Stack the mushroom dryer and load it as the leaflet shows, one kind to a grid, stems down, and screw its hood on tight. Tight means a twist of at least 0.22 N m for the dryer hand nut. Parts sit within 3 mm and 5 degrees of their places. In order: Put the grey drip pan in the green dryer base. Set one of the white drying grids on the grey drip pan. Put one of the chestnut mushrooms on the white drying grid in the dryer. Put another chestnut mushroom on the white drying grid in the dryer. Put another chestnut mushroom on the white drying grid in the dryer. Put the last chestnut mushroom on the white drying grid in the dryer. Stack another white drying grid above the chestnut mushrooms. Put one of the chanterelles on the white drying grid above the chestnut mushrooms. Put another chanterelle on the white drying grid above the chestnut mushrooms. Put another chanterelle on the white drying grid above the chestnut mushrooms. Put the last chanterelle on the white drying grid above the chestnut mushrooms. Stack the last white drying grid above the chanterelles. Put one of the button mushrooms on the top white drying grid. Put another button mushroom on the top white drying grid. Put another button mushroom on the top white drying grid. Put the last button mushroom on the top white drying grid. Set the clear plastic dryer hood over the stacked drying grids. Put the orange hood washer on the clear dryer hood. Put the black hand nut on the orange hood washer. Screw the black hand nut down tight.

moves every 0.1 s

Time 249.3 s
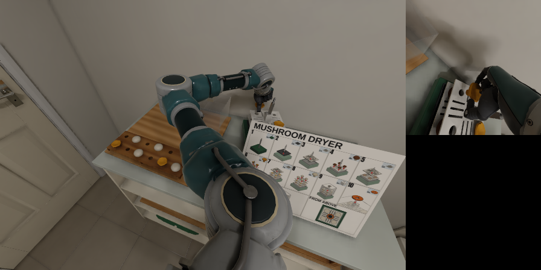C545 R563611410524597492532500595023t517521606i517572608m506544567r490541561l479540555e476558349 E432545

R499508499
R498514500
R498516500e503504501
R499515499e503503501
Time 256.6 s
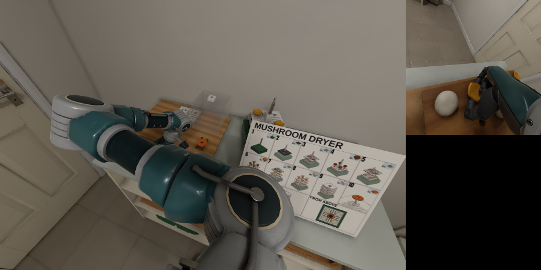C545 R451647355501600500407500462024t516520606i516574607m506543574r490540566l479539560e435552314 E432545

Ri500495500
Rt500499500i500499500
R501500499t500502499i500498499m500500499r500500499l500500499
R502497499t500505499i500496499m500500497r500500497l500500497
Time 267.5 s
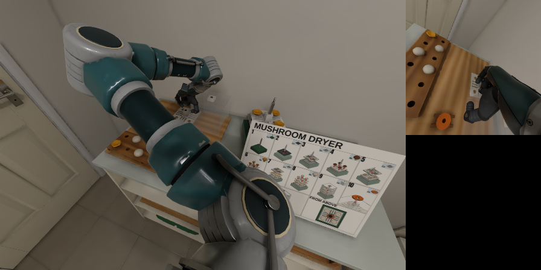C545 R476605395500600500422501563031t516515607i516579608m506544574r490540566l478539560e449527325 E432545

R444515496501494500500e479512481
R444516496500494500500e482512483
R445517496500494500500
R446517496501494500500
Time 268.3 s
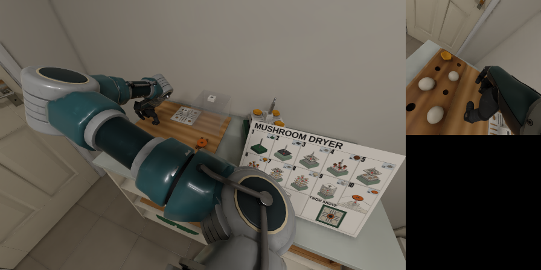C545 R431620392501600500413501549031t516515607i516579608m506544574r490540566l478539560e436538311 E432545

R447521490501495500500e491519491
R447521489501495501500
R448521487500496501500
R450522486500496500500
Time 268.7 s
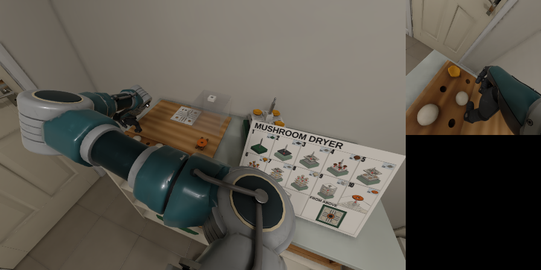C545 R409630388501600499410501543031t516515607i516579608m506544574r490540566l478539560e432545306 E432545

R451522483501496500500e496515495
R455520482501497501500e499506498
R467513484501498501500e500502502
R479507488e500502502
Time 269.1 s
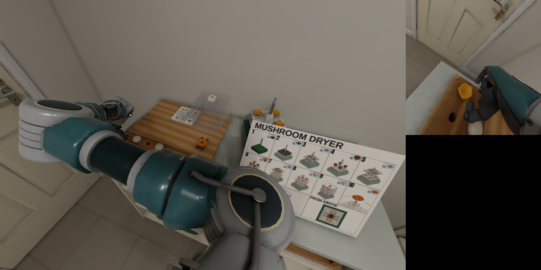C545 R393637382501600500408501539031t516515607i516579608m506544574r490540566l478539560e431549305 E432545

R491503493e500503502
R497500497e500504501
hold
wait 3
R502499498
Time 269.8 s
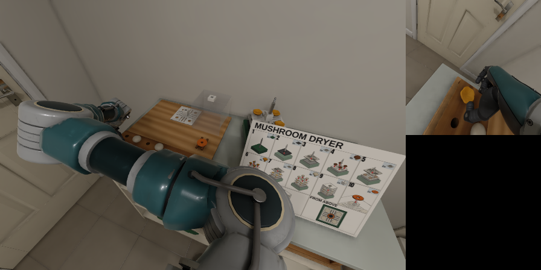C545 R391637381500600500408500539031t516515607i516579608m506544574r490540566l478539560e431549304 E432545

R503499498
hold
hold
hold
R500503499
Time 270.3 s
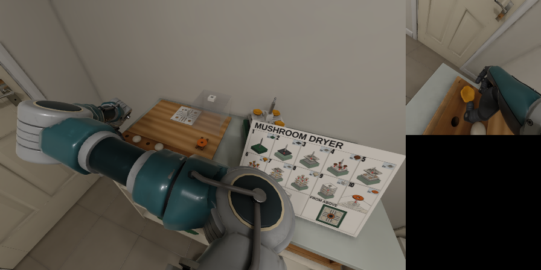C545 R392637381500600500408500539031t516515607i516579608m506544574r490540566l478539560e431549304 E432545

R500509499
R500516499
R500520499500499501500t500503499i500497499
R500518499t501505499i501495499
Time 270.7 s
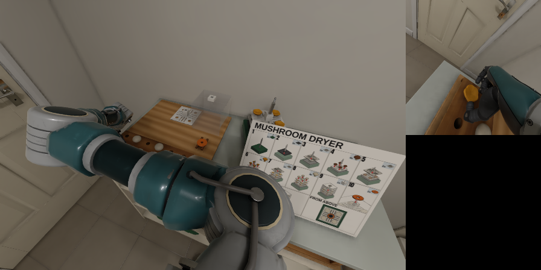C545 R391643381500600500408500539030t516516607i516578608m506544574r490540566l478539560e431553305 E432545

R501513499i501495500
R501506498500500500500t501504500i501495500
R501502498t499500500i500499500
Rt499502499i500498499m500500498r500500498l501500498
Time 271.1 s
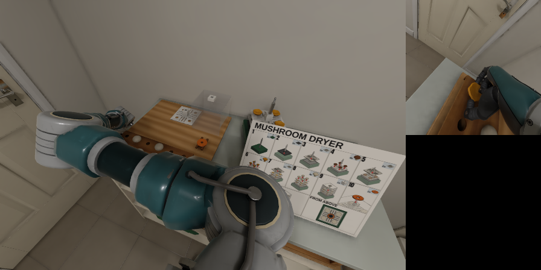C545 R391647381500600500408500538024t517520606i517573607m506544574r490540566l478539560e432556306 E432545

Rt500505499i500496499m500500497r500500497
R501496499m500500497r500500497l501500497
R501490499t501506499i501495499m500500497r500500497
R501480498i501495499m500500497r500500497l501500497e500487499
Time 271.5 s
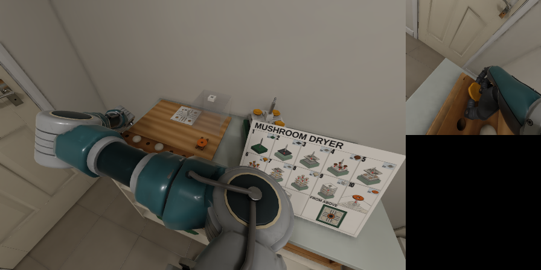C545 R391646381500600500408500538022t516521606i517573607m506544571r490540563l479539557e431555306 E432545

R501472498t500503500i500497500m500500497r500500497e500482499
R500471498t500502500m500500497r500500497l500500498
R501477498m500500497r500501498l500501499
R500487499m500500499
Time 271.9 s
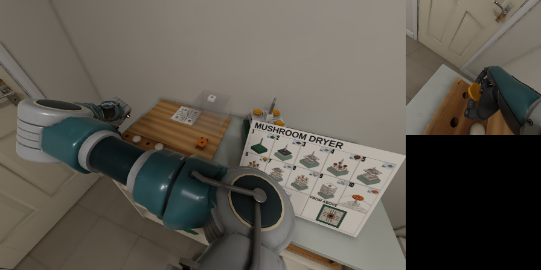C545 R391637381500600500408500538022t516521606i516573608m506544567r490540560l479539554e431548304 E432545

R501495499r499502500l500501500
hold
hold
R502496504500503500500
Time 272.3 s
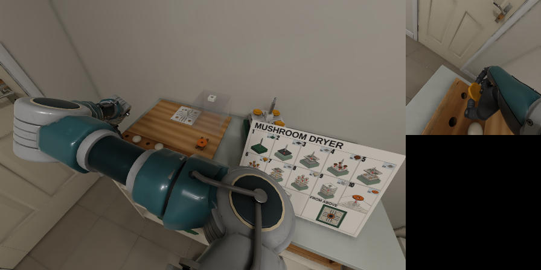C545 R391635381500600500408500538022t516521606i516573608m506544567r490542559l479540554e431547304 E432545

R505493510500506500500t500502500m500500501
R513489518500511500500r500500501
R521485522500516500500i500498499l500500501e504494509
R528482522500519500500e504489506
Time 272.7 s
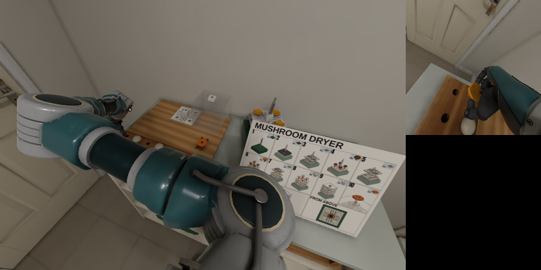C545 R395632386500600500412500548023t516521607i516573608m506544567r490542560l479540554e432546305 E432545

R532482519501520500500e503488503
R535483516501520500500
R537483513501520500500
R539484511500520500500
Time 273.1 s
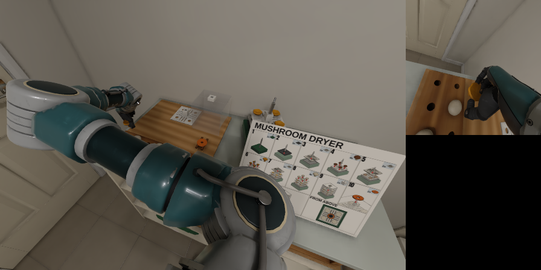C545 R409624395500600500432500573023t516521607i517573607m506544567r490542560l478540555e433540305 E432545

R541485508500520500500
R543485507500521500500e502489499
R544486504500520500500e503488500
R545487503500520499500e503489500
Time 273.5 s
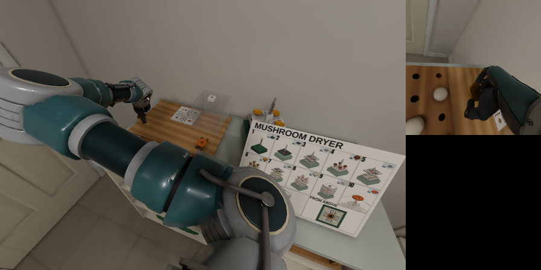C545 R426619399499600500455500590023t516521607i517573607m506544567r490542560l478540555e433535304 E432545

R546488502500520499500e503491501
R547488500500520499500
R549488498500520500500
R551488497500520500500
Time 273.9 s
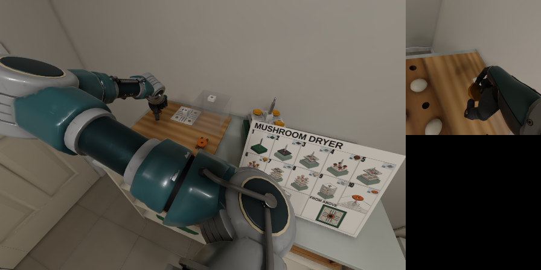C545 R445614400499600500482500598023t516521607i517573607m506544567r490542560l478540555e434531303 E432545

R552489496500520500500e505492505
R553489495500520499500e506491506
R554490493500520499500e506493507
R554490491500521500500e506495508
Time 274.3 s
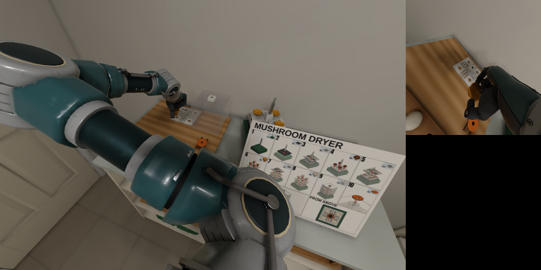C545 R466610398500600500511500599023t516521607i517573607m506544567r490542560l478540555e436527305 E432545

R555490491500521500500e507495510
R556490490500520499500e508495512
R556491489499520499500
R556491488499520500500
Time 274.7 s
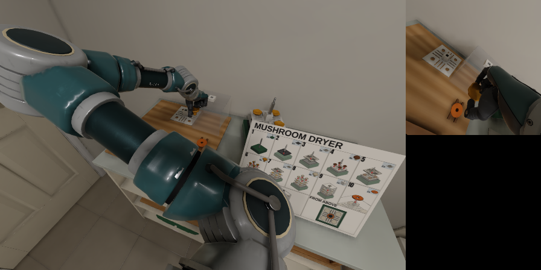C545 R486606395500600500535500594023t516521607i517573607m506544567r490542560l478540555e439525309 E432545

R556491487500520500500
R556491487500520500500
R556492487500520499500e511503520
R555493486500520499500e513504522
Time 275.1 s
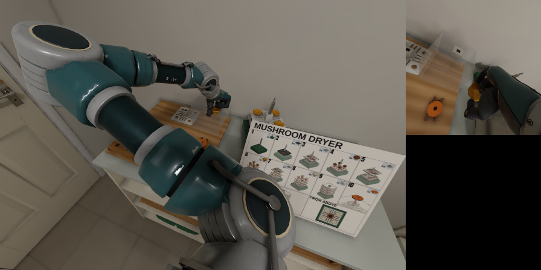C545 R508603391499600500560500580023t516521607i517573607m506544567r490542560l478540555e443525315 E432545

R553493486500520499500e514507523
R551494487500520500500e514511524
R550495488500520500500e514514525
R548496489500521499500e516516526
